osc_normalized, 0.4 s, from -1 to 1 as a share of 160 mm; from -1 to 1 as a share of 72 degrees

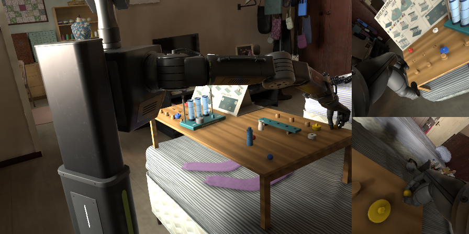R 615 -583 237, 0 0 -100, 78 -62 0, 16, tips 13 24 105, 20 53 105, 5 53 106, -8 34 54, -18 33 49. L 541 276 351, 0 0 -100, -94 34 0, 24, tips 13 -14 90, 13 -64 91, 5 -37 62, -8 -34 56, -18 -33 50. Base. Camera -618 -662 698, 79 53 -31, 53 -84 -10

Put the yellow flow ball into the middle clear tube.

[-0.030, 0.289, 0.199, -0.001, 0.001, 0.049, 0.69, 0.000, 0.000, 0.000, 0.000, 0.000, 0.000, 0.000, -0.008, -0.004, 0.000, 0.000, 0.000, 0.000, 0.000, 0.000, 0.000, 0.000, 0.000, 0.000, 0.000, 0.000, 0.41, 0.000, 0.000, 0.000, 0.000, 0.000, 0.000, 0.000, 0.000, 0.000, 0.000, 0.000, 0.000, 0.000, 0.000, 0.000, 0.000, 0.000, 0.000]
